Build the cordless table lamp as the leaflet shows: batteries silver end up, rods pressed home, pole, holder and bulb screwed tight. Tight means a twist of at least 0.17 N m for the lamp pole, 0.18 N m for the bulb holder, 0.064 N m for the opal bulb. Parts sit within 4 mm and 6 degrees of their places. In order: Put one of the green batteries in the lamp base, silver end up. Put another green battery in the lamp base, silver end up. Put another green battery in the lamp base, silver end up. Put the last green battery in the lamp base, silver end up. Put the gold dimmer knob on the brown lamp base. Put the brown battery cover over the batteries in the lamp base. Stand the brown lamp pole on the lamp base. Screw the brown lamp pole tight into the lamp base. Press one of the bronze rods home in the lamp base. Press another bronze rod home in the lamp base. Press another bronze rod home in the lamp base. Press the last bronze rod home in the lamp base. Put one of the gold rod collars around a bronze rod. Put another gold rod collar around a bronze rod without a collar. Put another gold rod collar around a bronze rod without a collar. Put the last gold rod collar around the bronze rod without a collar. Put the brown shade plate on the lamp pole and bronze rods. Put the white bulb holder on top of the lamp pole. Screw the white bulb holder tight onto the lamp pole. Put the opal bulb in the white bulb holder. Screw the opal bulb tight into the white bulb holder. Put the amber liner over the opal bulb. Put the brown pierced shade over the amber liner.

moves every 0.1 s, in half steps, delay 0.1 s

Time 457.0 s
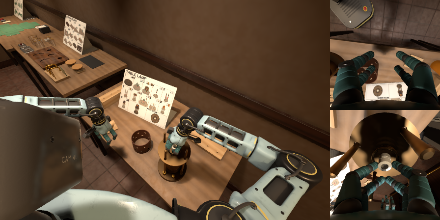C547 R511656341471595507478501402028t517478631i519522631m481509627r481491627e585599287 L431668356499600502418498557045t519531631i519470631m481469631r481531631e375579315

Ri500499500m500505501r500494501
Rt501501500m500508502r500492502
R499486498m500509503r500491503
R499464498m500508502r500493502
R499432498m500507502
R501400496m500503501
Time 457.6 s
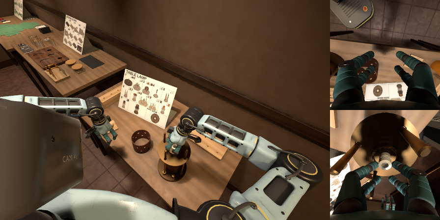C547 R511654341471595507478501402027t518479631i519522631m481517630r481482630e585598287 L432668356499600502418498557045t519531631i519470631m481469631r481531631e375579315

R509384496499500498500
R526384494498500493500r500499501
R551418493497500489500r500499501
R584476488494500482500m500501500
R607526486493500478500r500499500
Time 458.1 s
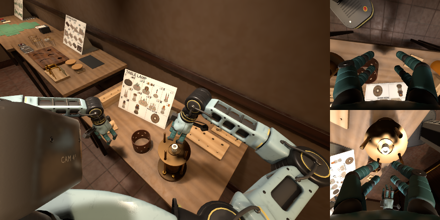C547 R515633340474596507478501402026t518479631i519521631m481520631r481480631e586592286 L431668356499600502418498557045t519531631i519470631m481469631r481531631e375579315

R617554485492500473500
R617564485494500474500
R614566484494500474500
R600562487496500476500
R582550488495500480500
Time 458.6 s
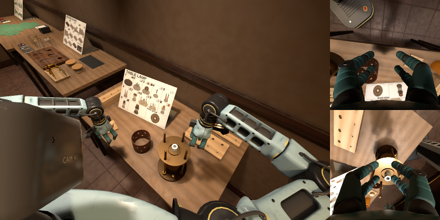C547 R538642337490599503478500402026t518479631i519521631m481521631r481479631e591591275 L432668356499600502418498557045t519531631i519470631m481469631r481531631e375579315

R556534492
R533520494498500491500
hold
hold
hold
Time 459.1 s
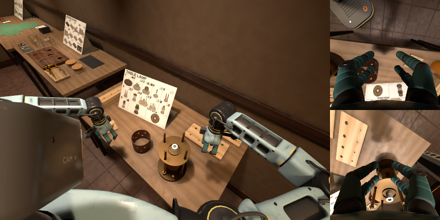C547 R551650335500600500478500402026t518479631i519521631m481521631r481479631e592591271 L432668356499600502418498557045t519531631i519470631m481469631r481531631e375579315

hold
hold
hold
B505501500
B513501500
B522502500
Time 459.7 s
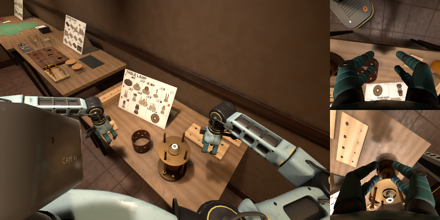C547 R551649337500600500478500402026t518479631i519521631m481521631r481479631e592591273 L431667358499600503418497557045t519531631i519470631m481469631r481531631e375579318

B531503500
B539505499
B545505499
B549505500
B553506500
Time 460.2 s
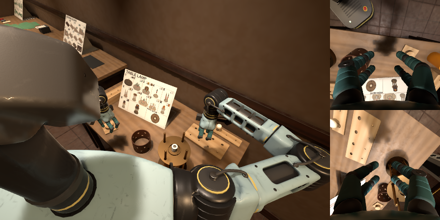C547 R549650356500600500478500402026t518479631i519521631m481521631r481479631e591591289 L430668377499600502418498557045t519531631i519470631m481469631r481531631e374580334

B554506499
B554506499
B552505500
B549505500
B544505499
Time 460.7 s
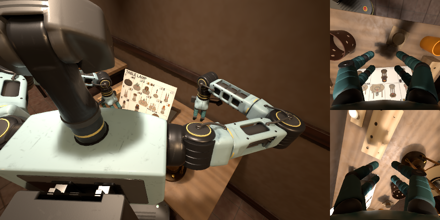C547 R547650387500600500478500402026t518479631i519521631m481521631r481479631e588591322 L428668408499600502418498557045t519531631i519470631m481469631r481531631e371579367

B537504499
B529503500
B520502500
B511501500
hold
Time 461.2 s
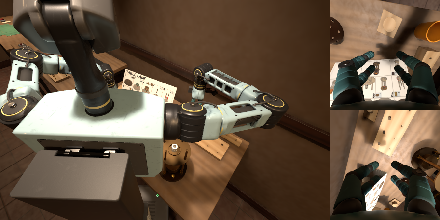C547 R546650400500600500478500403026t518479631i519521631m481521631r481479631e587591334 L427668422499600502418498557045t519531631i519470631m481469631r481531631e370579380

hold
hold
hold
hold
hold
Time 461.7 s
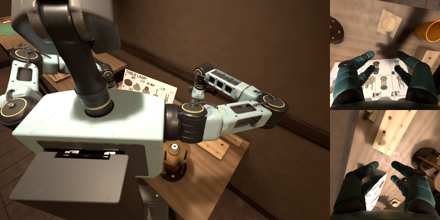C547 R546650400500600500478500403026t518479631i519521631m481521631r481479631e587591336 L427668422499600502418498557045t519531631i519470631m481469631r481531631e370579381

hold
hold
R513510497t500498500i500502500m500502500r500498500
R531526502
R557548504500498500500
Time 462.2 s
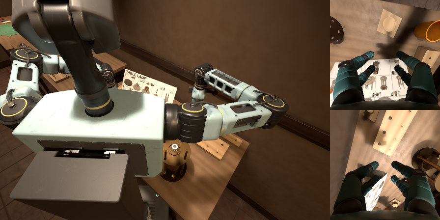C547 R547651400500600500478500403028t518478631i519522631m481522631r481478631e587591335 L427668421499600503418497557045t519531631i519470631m481469631r481531631e370579381

R575564505
R591576507500496500500
R598580511
R600580511
R599580509502496499500
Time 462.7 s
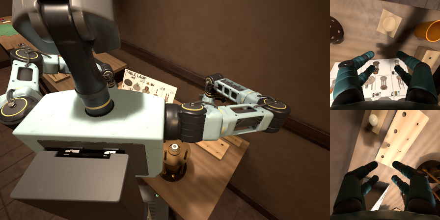C547 R564665402499600499480499402030t518477631i519523631m481523631r481477631e588592332 L427668421499600503418497557045t519531631i519470631m481469631r481531631e370579381

R597580508
R597580508502496499500
R595578508
R593572509
R577560507502498499500
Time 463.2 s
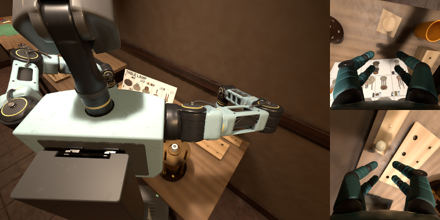C547 R588685404499600499482499402030t518477631i519523631m481523631r481477631e587598335 L427668422499600503418497557045t519531631i519470631m481469631r481531631e370579381

R556544506
R534526503
R518512503
hold
R500500500500500498500
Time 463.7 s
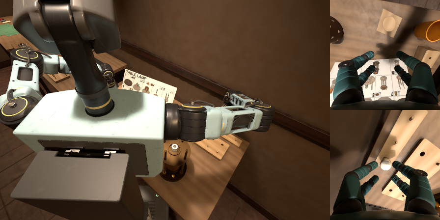C547 R596691405499600500483500401030t518477631i519523631m481523631r481477631e585601338 L427668422499600503418497557045t519531631i519470631m481469631r481531631e370579381

hold
R499498498
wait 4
R496496499
hold
hold
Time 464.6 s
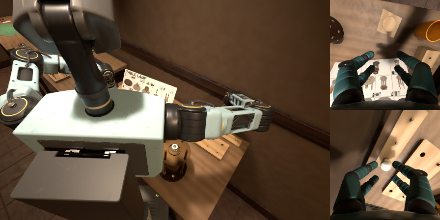C547 R596691405499600500483500401030t518477631i519523631m481523631r481477631e585601338 L427668422499600502418497557045t519531631i519470631m481469631r481531631e370579381

R499498498
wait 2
R495510495
R492522492
R492536492
R495542495
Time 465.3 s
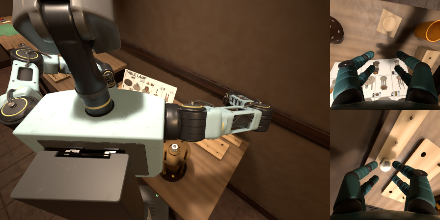C547 R595694405499600500483500402030t518477631i519523631m481523631r481477631e584602339 L427668422499600503418497557045t519531631i519470631m481469631r481531631e370579381

R497540497
R499532498
R498518500
hold
hold
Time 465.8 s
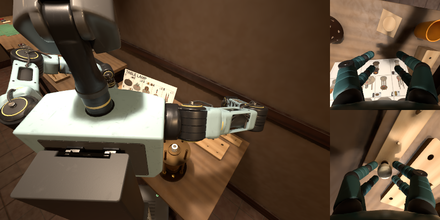C547 R595701405499600500483499401030t518477631i519523631m481523631r481477631e583605341 L427668422499600502418497557045t519531631i519470631m481469631r481531631e370579381

R499498498
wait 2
Rt500505500i500495500m500496500r500505500
hold
Rt500505500i500495500m500496500r500505500
Rt500505500i500495500m500496500r500505500
Rt500505500i500495500m500496500r500505500
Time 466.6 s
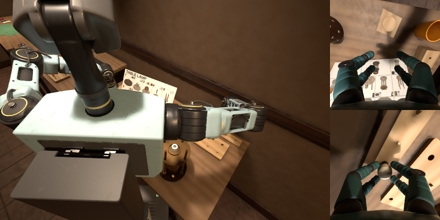C547 R595701405499600500483500401020t518483631i519518631m481519631r481482631e583605341 L427668422499600502418497557045t519531631i519470631m481469631r481531631e370579381

Rt500505500i500495500m500496500r500505500
Rt500505500i500495500m500496500r500505500
Rt500501500i500499500m500498500r500501500
R499486498t500503498i500495498m500495498r500505498
R496464499t500505497i500491496m500492497r500508496
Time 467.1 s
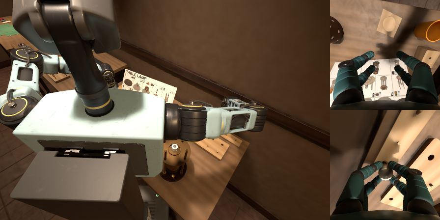C547 R595701405499600500483500401011t518488632i519515632m481516631r481486631e583605341 L427668422499600502418497557045t519531631i519470631m481469631r481531631e370579381

R476444496
R443434489t500503499i500494498m500494498r500506498
R408436479t500503499i500494498m500494498r500507498
R387446473m500493498
R387458473r500507497
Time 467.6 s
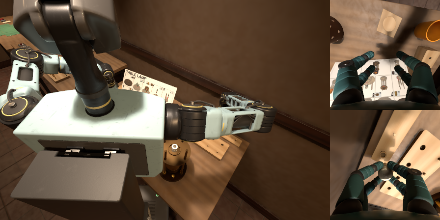C547 R588691403500600500483500401007t519489630i519512630m481515631r481487631e586600336 L427668422499600502418497557045t519531631i519470631m481469631r481531631e370579381

R405470478
R432480485
R459488492
R479494495
Rt500501500i500497499m500496499r500505499
